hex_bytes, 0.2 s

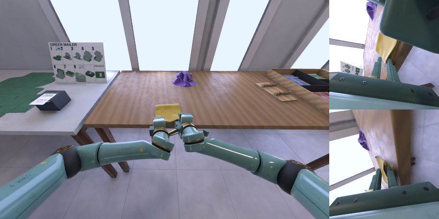R 83 426 411, -10 37 92, -2 93 -37, 16. L -26 426 387, -7 37 93, 8 93 -36, 16. Base. Head 0 42. Camera 449, 0 67 74, 100 0 0

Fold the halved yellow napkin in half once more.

7FF7EB7FA800800800DA28027E77EB800800800DB6800800800800800
